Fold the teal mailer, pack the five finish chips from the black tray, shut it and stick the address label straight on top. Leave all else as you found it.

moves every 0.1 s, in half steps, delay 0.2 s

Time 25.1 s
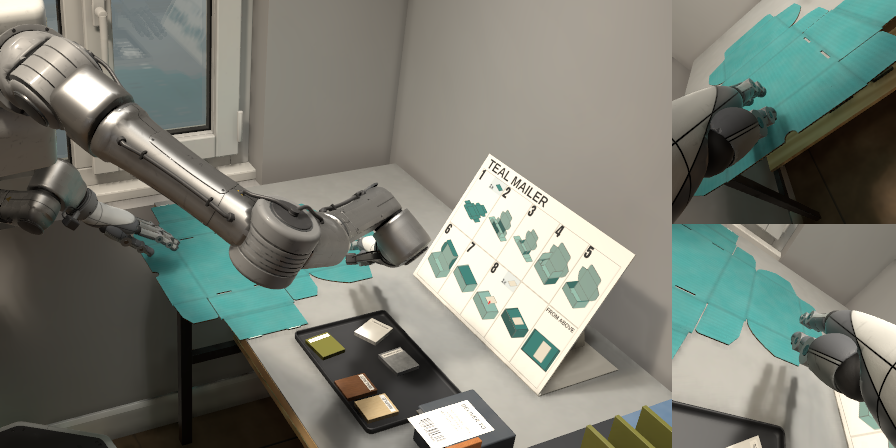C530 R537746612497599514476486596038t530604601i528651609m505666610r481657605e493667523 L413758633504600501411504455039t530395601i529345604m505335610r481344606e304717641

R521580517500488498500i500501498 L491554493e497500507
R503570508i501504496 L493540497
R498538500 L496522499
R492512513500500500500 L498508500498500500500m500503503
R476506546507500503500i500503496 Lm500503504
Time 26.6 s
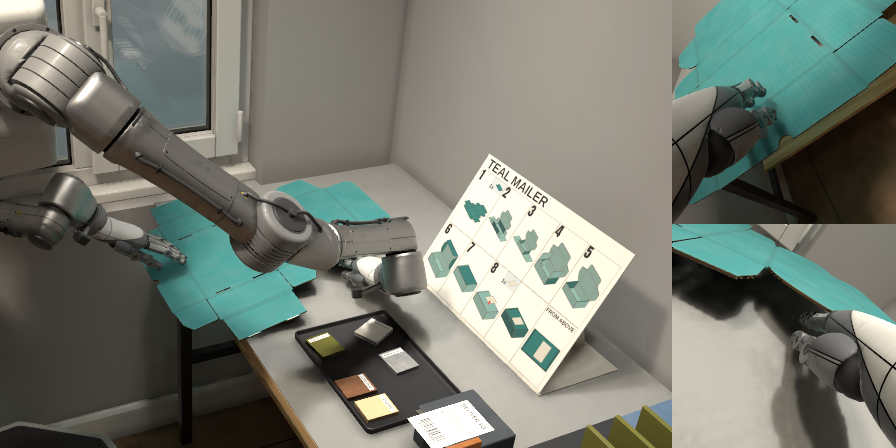C530 R533768635491596526467473590038t530605601i528652609m505666611r481657605e489683556 L425761637502600500411502454039t530395601i529345604m505335611r481344606e313720643

R494488499502498500500 L543528520500500502500e552508539
R484462500502494500500m500501498 L518542510e526502541
R477442497502492500500i500503497m500502497 L503542504e508500527
R471436492498490498500i501503496 L496530501m501502503
R466442489496492499500 Li500500501m502505507
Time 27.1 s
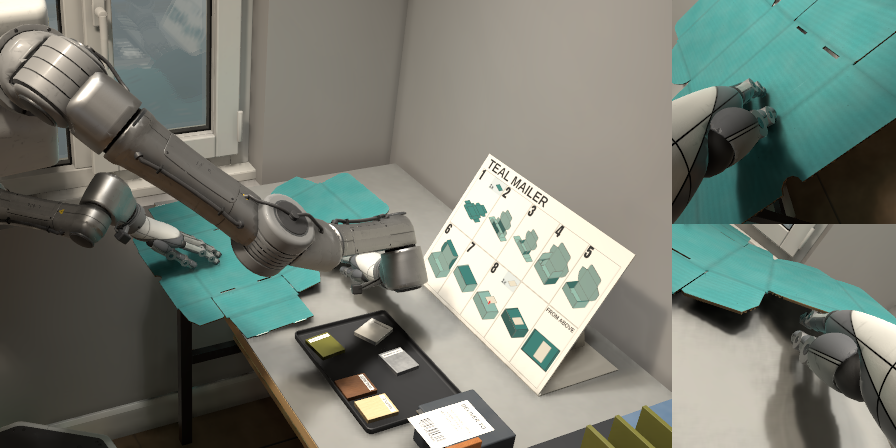C530 R530761635490596526464472589038t530605601i528652609m505664611r481656605e490681550 L434767641503600501411503454042t531395601i529344603m503330604r481342604e325722651

R460446490496492499500i503503496 Li500501502m502507509
R455450484494492499500i503503496 Lm503508510
R449456481493490497500i504504495e511468448 Li500503503m503506508r501503503
R445464482492490497500i504504494 Lt499502502i500503504m504507509r501503504
R439472486491492495500i505504494 Li500503504m504508510r501504504
